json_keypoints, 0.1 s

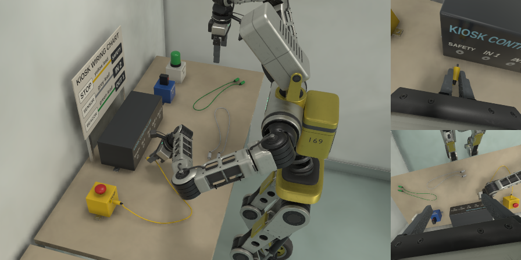R 313 -135 476, 0 0 -100, 0 100 0, 110. L 534 57 53, 64 0 -77, -1 -100 0, 13. Base. Camera 58 1185 1268, 19 -73 -66, -97 -26 1
{"right": {"points": [313.1, -135.1, 595.9, 313.0, -200.0, 475.9, 313.0, -70.0, 475.9]}, "left": {"points": [456.7, 57.6, 145.6, 533.5, 40.6, 53.4, 533.8, 74.1, 53.5]}, "base": [0.0, 0.0, 0.000]}

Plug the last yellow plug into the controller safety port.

{"left": {"points": [471.0, 58.4, 144.6, 547.8, 47.9, 52.4, 548.0, 68.4, 52.5]}}
